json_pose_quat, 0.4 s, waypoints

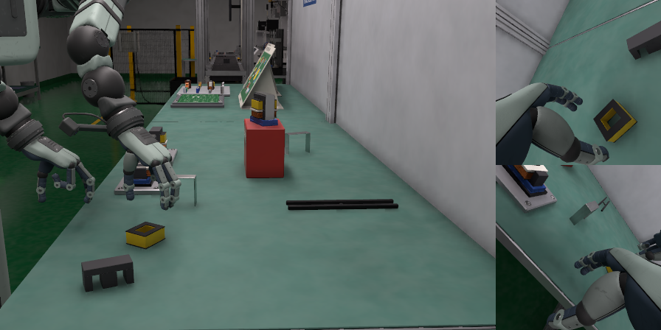R 375 -82 42, 0 1 -100, 86 51 0, 70, tips 12 -2 104, 20 81 106, 5 81 105, -8 34 55. L 571 -84 70, 0 0 -100, -100 1 0, 65, tips 12 0 104, 20 -78 105, 5 -78 105, -8 -34 55. Base. Camera 1084 -716 342, -45 86 -26, 89 46 1
{"right": {"position": [0.375, -0.082, 0.042], "rotation": [0.003, -0.495, -0.869, -0.004], "gripper": 0.070, "thumb": [0.012, -0.002, 0.104], "index": [0.020, 0.081, 0.106], "middle": [0.005, 0.081, 0.105], "ring": [-0.008, 0.034, 0.055]}, "left": {"position": [0.571, -0.084, 0.070], "rotation": [0.000, -0.702, 0.712, 0.002], "gripper": 0.065, "thumb": [0.012, 0.000, 0.104], "index": [0.020, -0.078, 0.105], "middle": [0.005, -0.078, 0.105], "ring": [-0.008, -0.034, 0.055]}, "base": [0.000, 0.000, 0.000]}

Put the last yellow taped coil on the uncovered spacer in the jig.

{"right": {"position": [0.374, -0.083, 0.041]}, "left": {"position": [0.575, -0.103, 0.043], "rotation": [0.000, -0.695, 0.719, 0.002], "thumb": [0.013, 0.000, 0.104], "ring": [-0.008, -0.033, 0.055]}}
